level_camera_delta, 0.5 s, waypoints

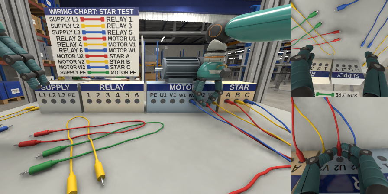R 234 121 387, 1 100 7, -100 1 -1, 7, tips 0 -13 145, 12 11 146, -12 11 146. L -309 25 229, 0 98 20, -100 1 -1, 126, tips 0 75 145, 12 -74 147, -12 -74 147. Base. Head 0 15. Camera 184, 0 26 97, 100 0 0

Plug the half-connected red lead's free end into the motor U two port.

R500500511500501500493t500512495i500490496m500490496 L500500500501500500500 B500500500
